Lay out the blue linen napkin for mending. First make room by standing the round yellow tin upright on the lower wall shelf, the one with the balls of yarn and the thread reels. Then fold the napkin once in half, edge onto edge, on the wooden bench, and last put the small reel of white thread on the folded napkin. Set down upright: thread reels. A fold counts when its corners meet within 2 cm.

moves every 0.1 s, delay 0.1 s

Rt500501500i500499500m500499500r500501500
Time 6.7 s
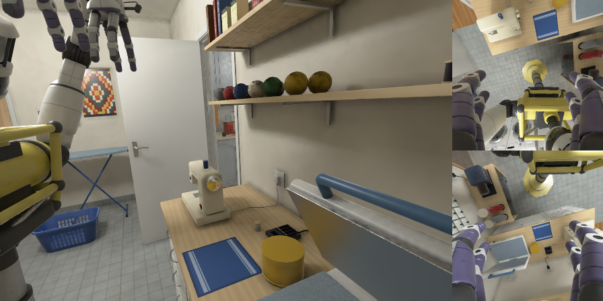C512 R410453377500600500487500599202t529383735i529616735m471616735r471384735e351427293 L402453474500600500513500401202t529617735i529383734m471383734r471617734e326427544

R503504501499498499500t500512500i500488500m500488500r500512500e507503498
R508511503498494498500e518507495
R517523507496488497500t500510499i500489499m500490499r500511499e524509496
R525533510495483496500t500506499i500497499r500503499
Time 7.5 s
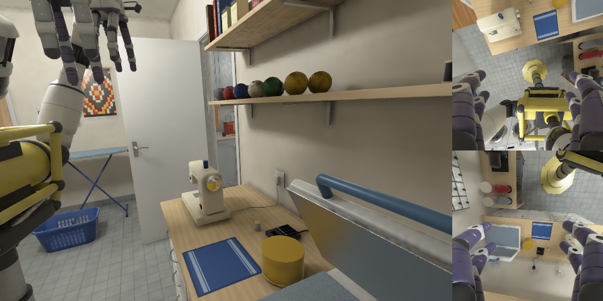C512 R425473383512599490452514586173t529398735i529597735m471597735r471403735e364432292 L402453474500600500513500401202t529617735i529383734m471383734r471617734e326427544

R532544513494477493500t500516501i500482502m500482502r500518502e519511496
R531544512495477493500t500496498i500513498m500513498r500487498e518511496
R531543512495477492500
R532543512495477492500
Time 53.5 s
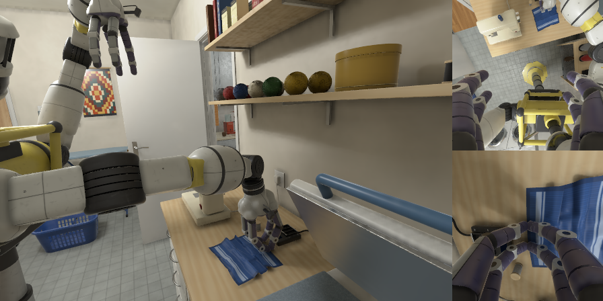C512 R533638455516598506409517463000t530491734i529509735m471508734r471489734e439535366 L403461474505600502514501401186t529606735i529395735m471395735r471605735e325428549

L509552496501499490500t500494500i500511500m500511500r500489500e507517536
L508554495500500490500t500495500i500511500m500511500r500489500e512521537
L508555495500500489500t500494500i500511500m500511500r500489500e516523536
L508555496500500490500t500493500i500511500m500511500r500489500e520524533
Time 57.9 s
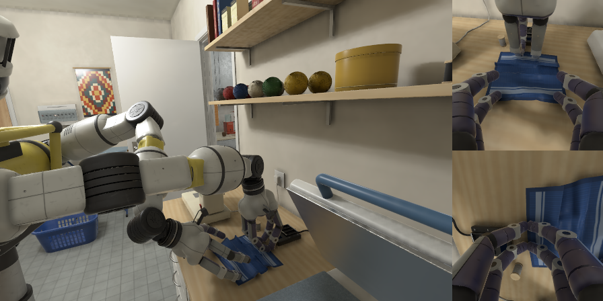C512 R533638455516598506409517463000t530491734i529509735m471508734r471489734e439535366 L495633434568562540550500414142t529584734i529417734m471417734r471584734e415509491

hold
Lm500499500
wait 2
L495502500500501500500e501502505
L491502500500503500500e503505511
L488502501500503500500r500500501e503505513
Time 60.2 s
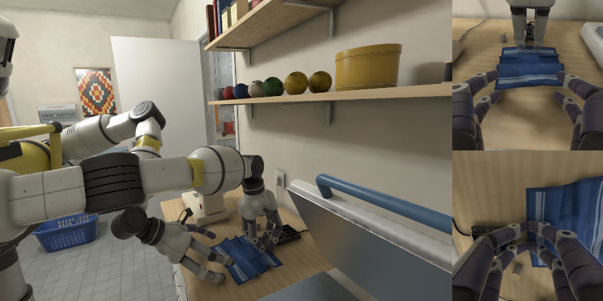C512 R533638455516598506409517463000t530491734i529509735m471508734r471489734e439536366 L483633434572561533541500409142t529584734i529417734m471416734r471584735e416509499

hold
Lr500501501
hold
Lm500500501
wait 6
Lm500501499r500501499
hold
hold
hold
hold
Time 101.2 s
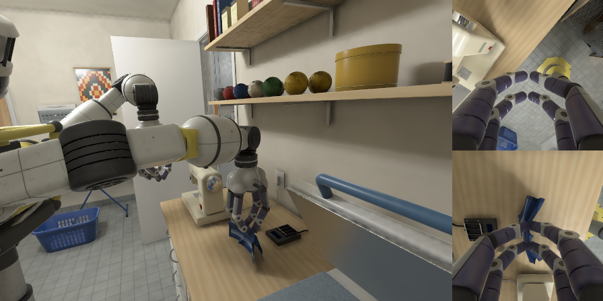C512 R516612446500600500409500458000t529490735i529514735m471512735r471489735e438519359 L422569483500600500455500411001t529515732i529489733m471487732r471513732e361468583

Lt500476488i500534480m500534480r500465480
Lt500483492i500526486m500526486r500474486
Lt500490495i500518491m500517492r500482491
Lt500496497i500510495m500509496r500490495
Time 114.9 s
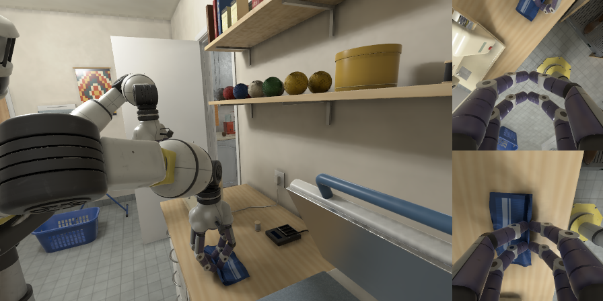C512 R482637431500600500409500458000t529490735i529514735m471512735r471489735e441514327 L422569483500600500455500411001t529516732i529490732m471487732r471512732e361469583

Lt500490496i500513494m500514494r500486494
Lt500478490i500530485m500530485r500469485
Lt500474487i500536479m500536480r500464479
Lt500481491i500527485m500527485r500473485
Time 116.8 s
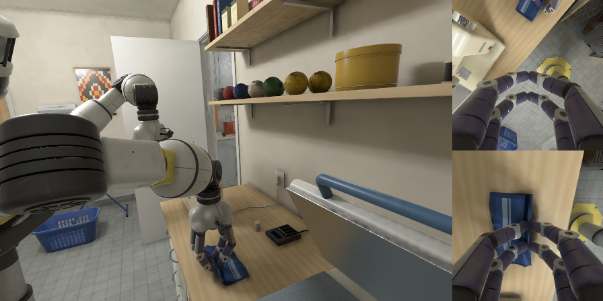C512 R482637431500600500409500458000t529490735i529514735m471512735r471489735e441514327 L422569483500600500455500411000t529513731i529492732m471489731r471510731e361469583

Lt500503501
Lt500490496i500514494m500514494r500486494
Lt500478490i500530485m500531485r500470485
R498499499t500530484i500457476m500457476r500542476 Lt500478490i500532483m500532483r500469483
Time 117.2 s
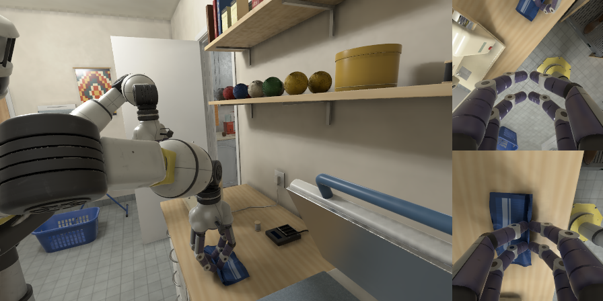C512 R482637431500600500409500458000t529490735i529514735m471512735r471489735e441514327 L422569483500600500455500411000t529514732i529490732m471488732r471511732e361469583

R492497497t500515490i500473485m500474485r500525485 Lt500499497i500507494m500507494r500493494
R486493494t500489497i500503496m500504496r500495496 Lt500534503i500467503m500467503r500533503
R482488492t500474500i500522500m500524500r500476500 Lt500545504i500452505m500445504r500557504
R482482492t500472502i500527502m500528502r500472501 Lt500546503i500446505m500446505r500554505
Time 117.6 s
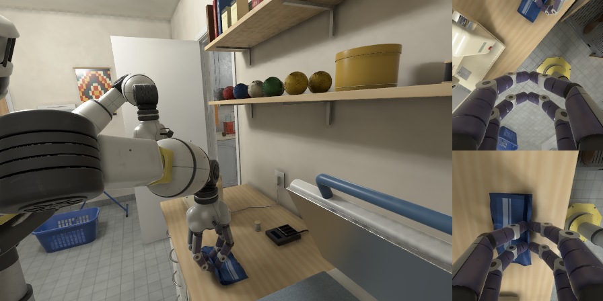C512 R479635429501600500409501458003t529485732i529513731m471513732r471487732e440511324 L422569483500600500455500411028t529531733i529478732m471475732r471525732e361469583

R484472493t500482502i500521503r500478502 Li500467501m500470501r500530501
R489464496t500495500i500507500m500508500r500492500e493478492 Li500485499r500508499
R499461502501502502500i500501500m500501500r500499500e494482496 Lt500501500i500496500m500499500
R510464511504504503500t500501500m500499500e497490500 Lm500501500r500499500
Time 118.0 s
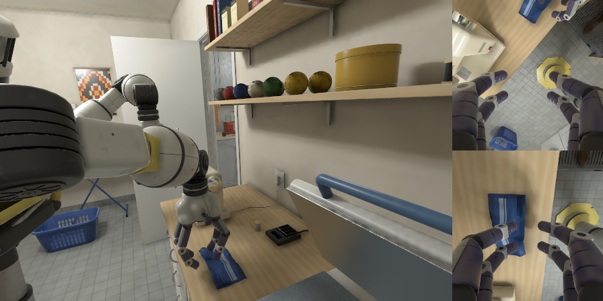C512 R473625427501600501409502458051t529461735i529538735m471539735r471461734e438504319 L422569483500600500455500411105t529566734i529435735m471434735r471566735e361469583

R526475522507507503500m500499500 Li500501500m500502500r500499500
R537488530510508503500 Lt500499500r500498500
R542495534511509503500
R544494535512509502500 Lt500499500i500501500m500501500
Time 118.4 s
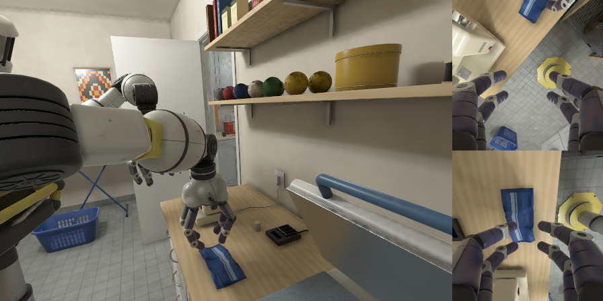C512 R484613437498599512405502468050t529462734i529538735m471538735r471462734e439507323 L422569483500600500455500411104t529565734i529435735m471435735r471565734e361468583

R542494535513509501500 Lm500501500
R544494536513510500500 Lt500499500i500501500r500499500
R544495536513510500500 Lt500499500i500501500m500502500
R544495536513510499500 Lr500499500
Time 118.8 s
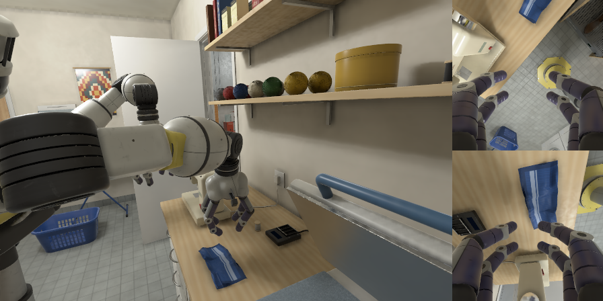C512 R501610453495596528402501480050t529462734i529538735m471538735r471462734e442517332 L422569483500600500454500411102t529564734i529436735m471436735r471564734e361468583

R542495535513510499500 Lm500501500r500499500
R543495535513511499500
R544496535513511499500
R541501536512510499500
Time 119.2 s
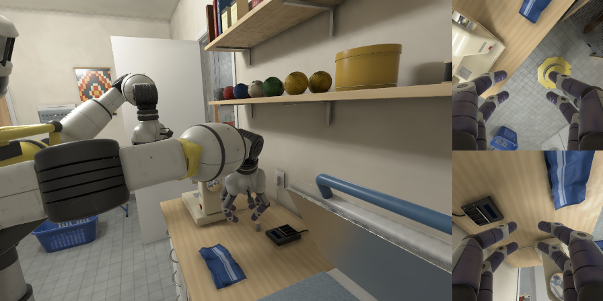C512 R516608466496591542400500492050t529462734i529538735m471538735r471462734e442525342 L422569483500600500455500411102t529563734i529436735m471437735r471564734e361468583

R532512534510508498500
R524523532507506498500 L500500500500500500500
R514525523504505497500
R507521514 L500500500
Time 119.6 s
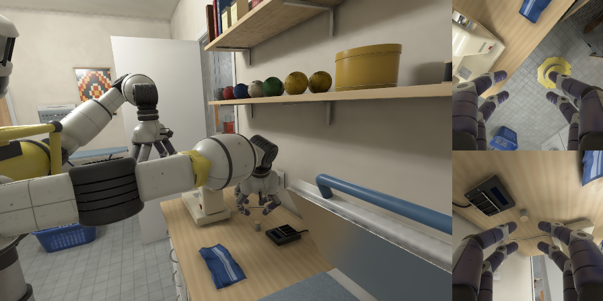C512 R529611481499585553400498501050t529462734i529538735m471538735r471462734e441536358 L422569483500600500455500411102t529563734i529436735m471437735r471563734e361468583

R503511505
hold
hold
hold
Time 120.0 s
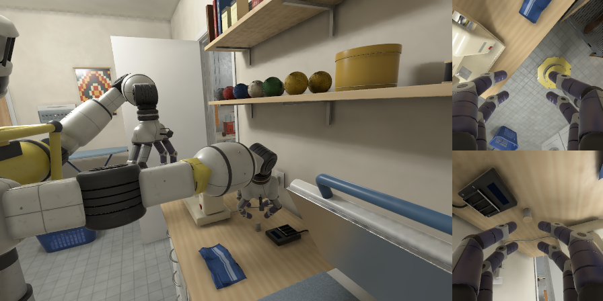C512 R530616484502584554400500504050t529462735i529538735m471538735r471462734e440540361 L422569483500600500454500411102t529563734i529436735m471437735r471563734e361468583

L501503499498497499500
R500500501 L503507499496494499500
L506512499492491498500
L508515498489489497500
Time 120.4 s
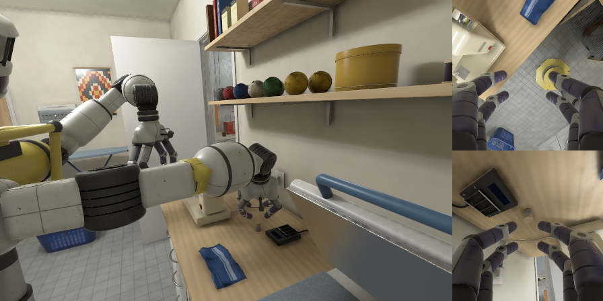C512 R530616484503584554400500504050t529462735i529538735m471538735r471462734e441539360 L423571482501600497460497409102t529563734i529436735m471437735r471563734e360470586

L509518499488486496500
L509518498487486496500e485518525
L509519497487485495500
L509519498486485495500
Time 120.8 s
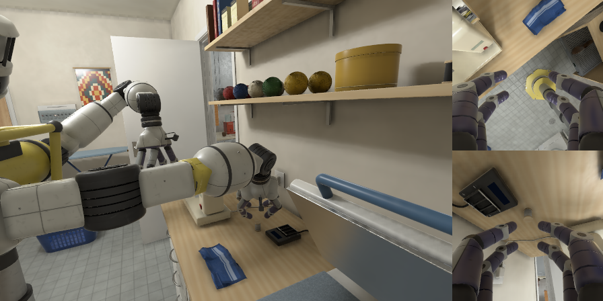C512 R530616484503584554400500504050t529462735i529538735m471538735r471462734e441539360 L426577481507598484475486404101t529563734i529436735m471437735r471563734e357476593

L509518498486485495500
L509519498486485495500
L509519497487485495500
L509520497487485495500
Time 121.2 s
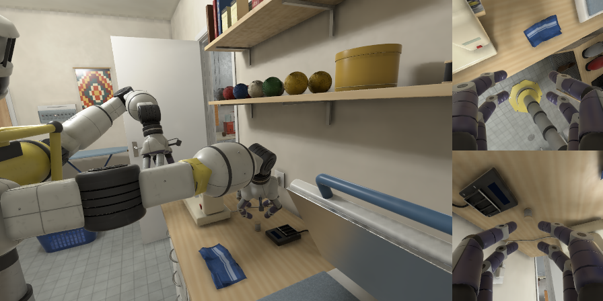C512 R530616485503584554400500504050t529462735i529538735m471538735r471462734e441540360 L431584479519593469495470405101t529563734i529436735m471437735r471563734e351484602

L509519498487485495500e486516518
L508520498487485495500e489524520
L508519497487486495500e492533521
L508520497487485495500e495535519
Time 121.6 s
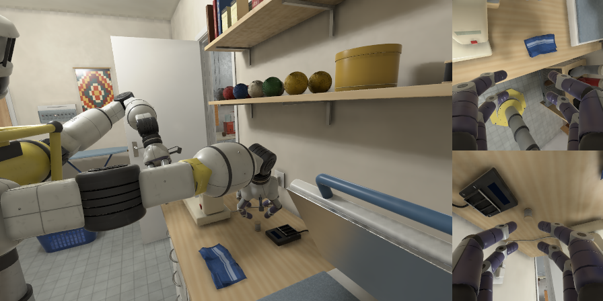C512 R530616484503584555400500504050t529462735i529538735m471538735r471462734e441540360 L435592477532585459513453413101t529563734i529436735m471437735r471563734e347491609

L508519497487486495500e496540518
L507519496488486495500e498544519
L507520496488486495500
L508519496487486495500
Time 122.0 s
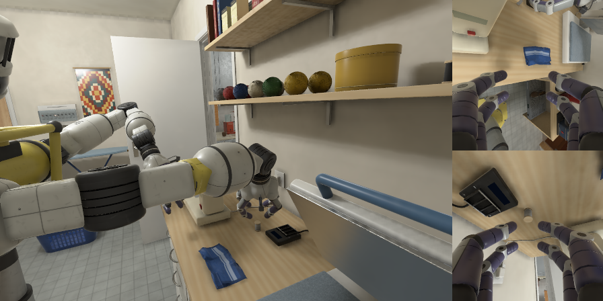C512 R530616484503584554400500504050t529462735i529538735m471538735r471462734e441540360 L439600476546576454527438426101t529563734i529436735m471437735r471563734e347507615

L507519496487486495500
L507518497488486495500
L507518496488487495500
L508518496489487495500
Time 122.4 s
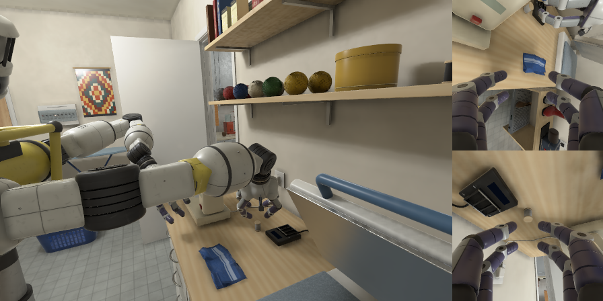C512 R530616485503584554400500504050t529462735i529538735m471538735r471462734e441539360 L444608474561564453537424446101t529563734i529436735m471437735r471563734e349529619

L507517496489488495500e505545502
L505511497492492496500
L503508498495495497500
L502505499496496497500
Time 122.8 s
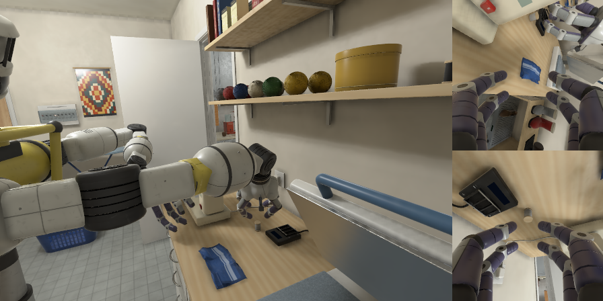C512 R530616485503584554400500504050t529462735i529538735m471538735r471462734e441540360 L447613472571555456540417462101t529563734i529436735m471437735r471563734e352542619

L502505497497496498500e501524500
L502505497497496498500e498535501
L502505497497497498500e495540500
L501507500496497499500e489545501
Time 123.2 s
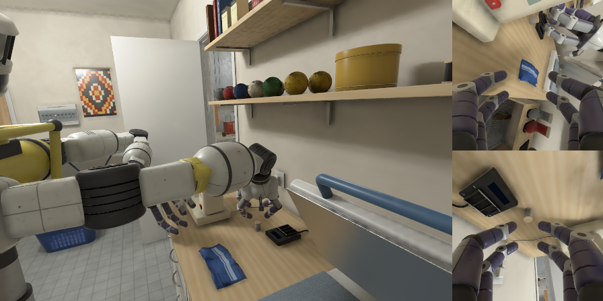C512 R530616484503584554400500504050t529462735i529538735m471538735r471462734e441540360 L448615471574552457541415467101t529563734i529436735m471437735r471563734e352554619

L503503499496497498500e489544499
L501503496497498498500e489547497
L500503496498498498500e488548496
L501504501498497498500e485547496
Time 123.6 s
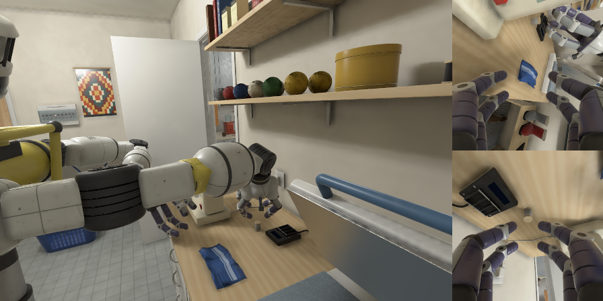C512 R530616485503584555400500504050t529462735i529538735m471538735r471462734e441539360 L449616471576549458541413472101t529563734i529436735m471437735r471563734e349567618

L502504504498497498500e483542496
L501503503498498498500e488527496
hold
hold
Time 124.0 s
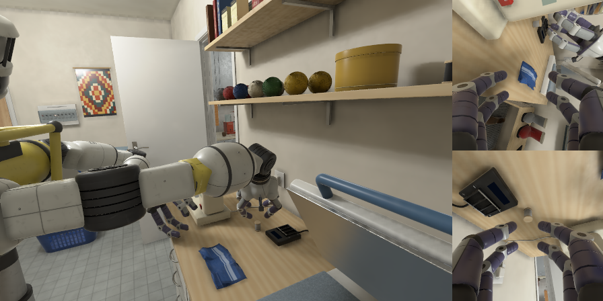C512 R530616485503584555400500504050t529462735i529538735m471538735r471462734e441539360 L449617472577548459541413475101t529563734i529436735m471437735r471563734e344582617

hold
hold
L500500500
L500500499
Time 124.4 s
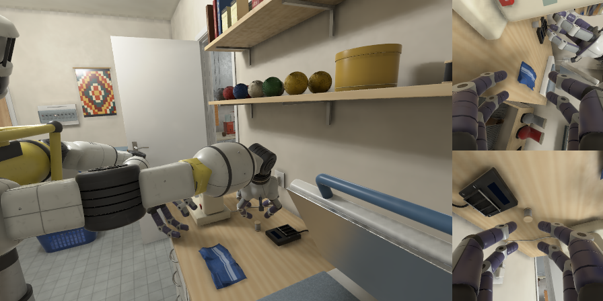C512 R530616485502584554400500504050t529462735i529538735m471538735r471462734e441540360 L449617472578547459540412475101t529563734i529436735m471437735r471563734e343583617

L500501499
hold
hold
hold
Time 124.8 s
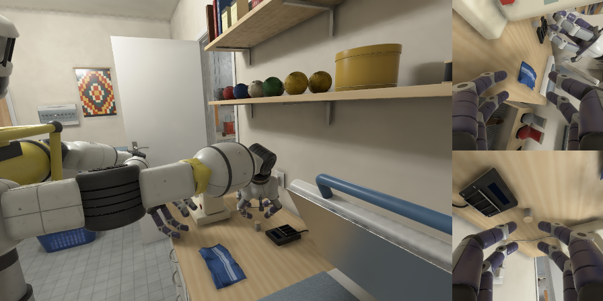C512 R530616484502584554400500504050t529462735i529538735m471538735r471462734e441540360 L449618471578547459540412476101t529563734i529436735m471437735r471563734e344583616

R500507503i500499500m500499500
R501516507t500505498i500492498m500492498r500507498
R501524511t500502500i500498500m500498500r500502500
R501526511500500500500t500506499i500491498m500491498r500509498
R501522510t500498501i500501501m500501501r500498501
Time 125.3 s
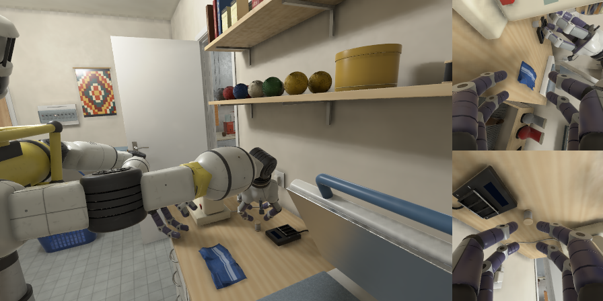C512 R531622487502584554400500504043t529465733i529533734m471534734r471466733e439544365 L449618471578547459540412476101t529563734i529436735m471437735r471563734e344583616

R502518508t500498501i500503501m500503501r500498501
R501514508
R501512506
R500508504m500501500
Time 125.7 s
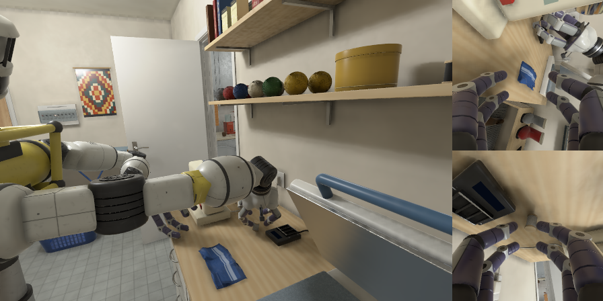C512 R531630490501584555400499503045t529464735i529535734m471535734r471465734e437549372 L449618471578547459540412476101t529563734i529436735m471437735r471563734e344583616

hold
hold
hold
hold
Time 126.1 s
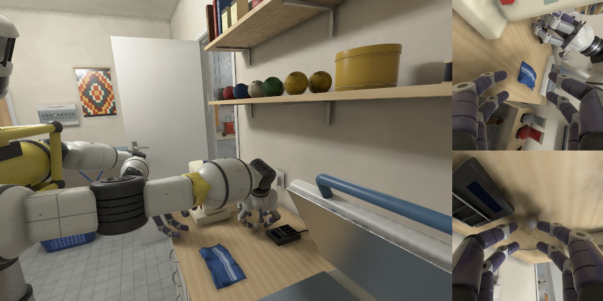C512 R531632491502584554400500504047t529464735i529536735m471536735r471465734e436550373 L449618471578547459540412476101t529563734i529436735m471437735r471563734e344583616

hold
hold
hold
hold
